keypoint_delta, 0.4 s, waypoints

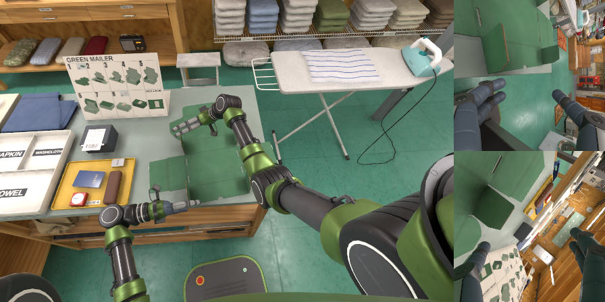R -183 705 547, -89 40 -24, -13 -71 -69, 126, tips 0 -72 146, 12 71 147, -12 71 147. L -131 746 241, 74 59 33, 64 -76 -9, 72, tips 0 45 145, 12 -45 146, -12 -45 146. Base. Camera 850, 0 85 53, 100 0 0

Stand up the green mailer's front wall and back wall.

R455558503491488495506497496t500501500i500500500m500500500 L512543528508465491547480454t500500500i500501500m500500500 B500500500
